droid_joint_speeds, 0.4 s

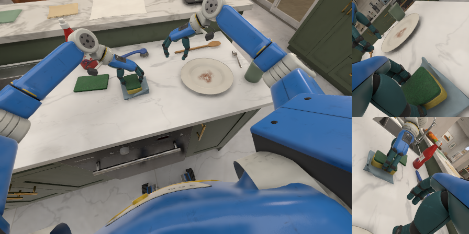R joints 52 54 -31 83 96 -71 -38, 651 -190 101, 6 13 -99, 42 90 14, 58, tips 15 10 124, 21 84 125, 4 83 125. L joints 64 37 -51 77 96 -70 -45, 618 26 32, 0 0 -100, -3 100 0, 45, tips 15 -16 124, 21 -75 125, 4 -77 126. Torso joints 605. Base. Camera 131 -22 471, 49 -16 -86, -31 -95 0

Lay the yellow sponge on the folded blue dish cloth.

[0.00, 0.00, 0.00, 0.00, 0.00, 0.00, 0.00, 0.40, 0.000, 0.000, 0.000, 0.000, 0.000, 0.000, 0.000, 0.000, 0.000, 0.00, 0.01, 0.00, 0.01, 0.00, 0.00, 0.00, 0.68, 0.000, 0.000, 0.000, 0.000, 0.000, 0.000, 0.000, 0.000, 0.000, 0.000, 0.000, 0.000, 0.000]
